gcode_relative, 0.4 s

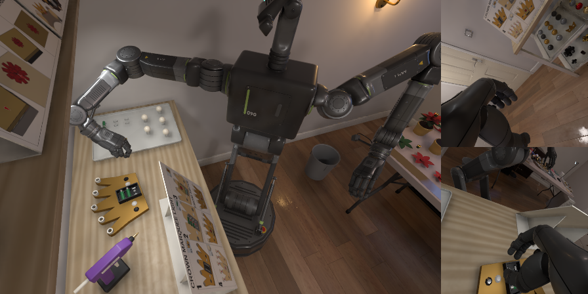R 299 -506 176, 1 0 -100, -22 98 0, 24, tips 15 27 124, 24 66 126, 7 66 126, -10 40 66, -22 40 59. L 112 433 163, 36 27 -89, -77 63 -11, 60, tips 15 -9 124, 21 -84 125, 4 -84 125, -12 -85 122, -27 -84 111. Base. Camera 720 31 896, -63 -18 -75, -33 94 5

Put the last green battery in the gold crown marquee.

T1 G91 G1 X-77.8 Y-30.1 Z12.1 A0.3 B0.0 C-29.4 S23.7
T2 G91 G1 X-0.1 Y-0.3 Z0.2
